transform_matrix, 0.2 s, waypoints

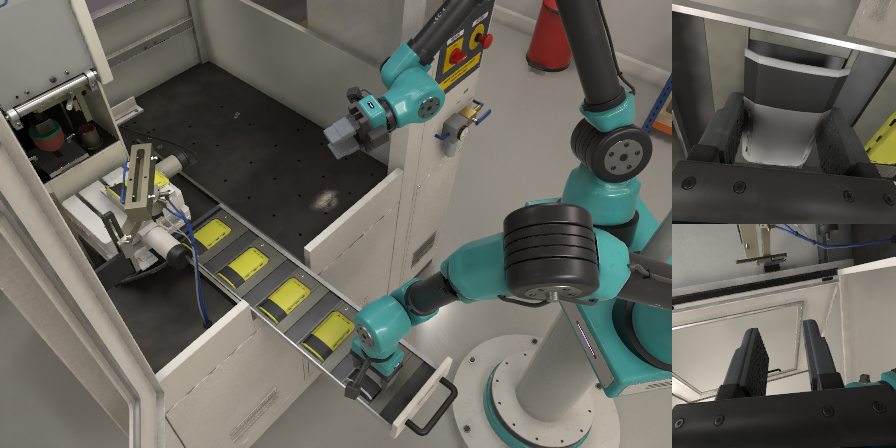R 629 -209 390, 93 28 -25, -21 -17 -96, 33. L 598 96 23, 1 0 -100, 63 -78 1, 65. Camera 761 580 1098, -11 -63 -77, -99 17 0
right matrix: 0.314 -0.211 0.926 0.629 -0.944 -0.171 0.281 -0.209 0.099 -0.962 -0.253 0.390; gripper: 0.033
left matrix: 0.775 0.632 0.005 0.598 0.632 -0.775 -0.002 0.096 0.003 0.005 -1.000 0.023; gripper: 0.065

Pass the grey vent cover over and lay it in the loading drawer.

left matrix: 0.776 0.631 0.006 0.598 0.631 -0.776 -0.002 0.096 0.003 0.006 -1.000 0.022; gripper: 0.059
